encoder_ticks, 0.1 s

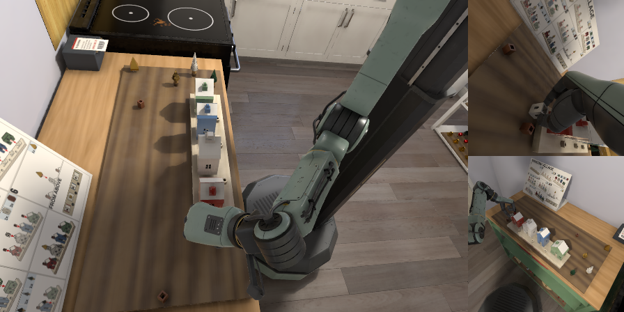R joints -27 24 75 -45 -101 51, 606 107 61, -27 -33 -90, 77 -64 0, 10, tips 20 36 148, 21 77 150, 8 53 77, -13 50 69. Torso joints 755. Base. Camera 765 324 695, -41 -47 -78, -86 49 15
1739,2320,2896,1541,904,2627,10,20,36,148,21,77,150,8,53,77,-13,50,69,755,0,0,2048

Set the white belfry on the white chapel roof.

1738,2322,2928,1537,879,2603,0,20,43,147,21,72,148,8,53,76,-13,51,68,755,0,0,2048
